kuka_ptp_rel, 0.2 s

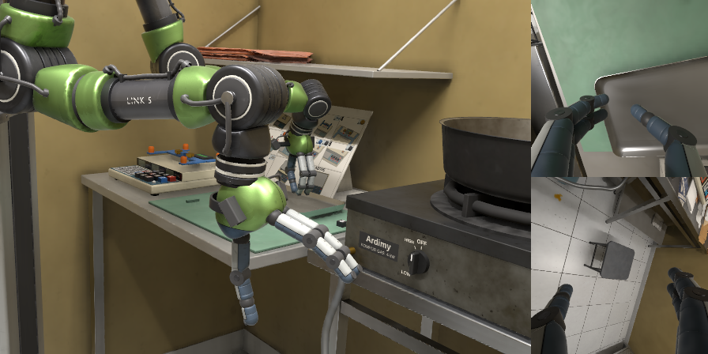R joints 35 -21 117 0 -100 0, 334 -397 150, 48 -34 -81, 66 -47 59, 126, tips 0 -75 146, 12 74 147, -12 74 147. L joints 14 14 71 -33 -87 -87, 515 383 85, 3 -12 -99, -26 96 -13, 30, tips 0 24 145, 12 -23 147, -12 -23 147. Torso joints 843. Base. Camera 185 -1006 423, 17 96 -21, 99 -16 5

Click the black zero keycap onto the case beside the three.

L: PTP_REL {A1 -2.94, A2 1.00, A3 -1.14, A4 0.90, A5 8.23, A6 -13.14}
